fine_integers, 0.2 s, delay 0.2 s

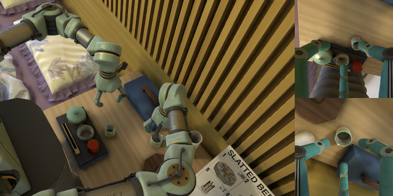R 569 -115 879, -1 0 -100, 0 100 0, 63, tips 0 -40 147, 34 20 146, -34 19 146. L 453 88 934, 0 0 -100, 73 -68 0, 62, tips 0 40 146, 34 -19 147, -34 -19 146. Camera 182 -389 1741, 41 40 -82, 81 -57 13
56863,-11460,87896,-38,-31359,-44,6304,0,-3982,14693,3402,1974,14648,-3427,1948,14650,45291,8752,93397,-28791,-12571,40,6236,0,3957,14635,3372,-1943,14665,-3384,-1949,14630

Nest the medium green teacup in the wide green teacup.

56859,-11467,87928,-37,-31359,-45,6327,0,-3980,14698,3392,1953,14645,-3348,1901,14642,50776,9018,94458,-27458,-15278,-7,6268,0,3960,14640,3388,-1963,14665,-3346,-1958,14632
